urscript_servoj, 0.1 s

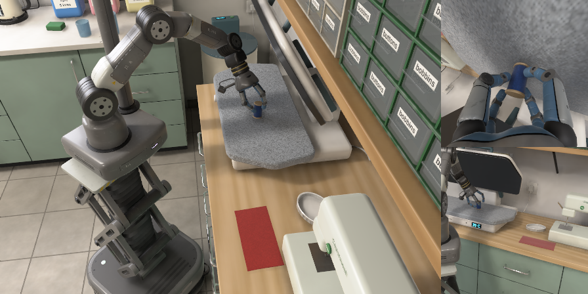R joints -67 43 82 -45 54 12, 331 401 133, 58 -8 -81, 14 99 0, 30, tips 0 -17 124, 29 0 123, 0 26 125, -30 0 123. Torso joints 300. Camera 898 -470 897, -48 56 -67, 78 62 -3
servoj([-1.1699, 0.7552, 1.4283, -0.7815, 0.9368, 0.2131])
rq_move(195)
set_thumb([0.000, -0.017, 0.124])
set_index([0.029, 0.000, 0.123])
set_middle([0.000, 0.026, 0.125])
set_ring([-0.030, 0.000, 0.123])
set_torso([0.300])

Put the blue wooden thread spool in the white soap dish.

rq_move(230)
set_thumb([0.000, -0.016, 0.124])
set_middle([0.000, 0.014, 0.122])
set_ring([-0.029, 0.000, 0.123])
